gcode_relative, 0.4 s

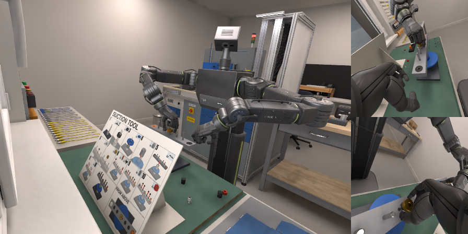R 440 4 976, 1 -1 -100, -57 82 -1, 21, tips 13 16 104, 13 63 106, 5 36 62, -9 33 56, -18 33 50. L 440 211 981, -21 -15 -96, -57 82 0, 17, tips 14 -19 90, 14 -60 92, 5 -37 62, -8 -34 55, -18 -33 50. Base. Camera 992 625 1273, -66 -70 -27, -74 66 8

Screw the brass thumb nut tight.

T1 G91 G1 X0.6 Y0.4 Z1.0 A0.1 B0.0 C19.3 S20.5
T2 G91 G1 X0.3 Y0.9 Z-0.3 A0.0 B0.0 C0.0 S17.3
